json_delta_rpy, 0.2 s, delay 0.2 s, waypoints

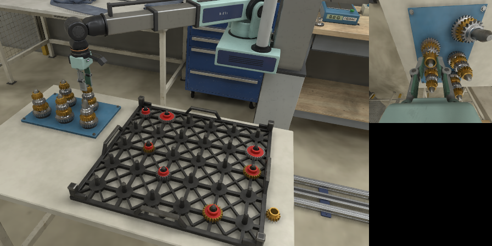R 600 580 127, 0 0 -100, 0 100 0, 28. Base. Camera -51 1482 736, 20 -77 -60, -96 -28 4

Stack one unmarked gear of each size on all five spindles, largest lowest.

{"arm": {"position": {"x": 0.0, "y": -0.2, "z": -2.8}, "rotation": {"roll": -0.4, "pitch": 0.1, "yaw": -0.3}, "grip": 0.45}, "base": {"forward": 0.1, "left": 0.0, "turn_left": 0.0}}
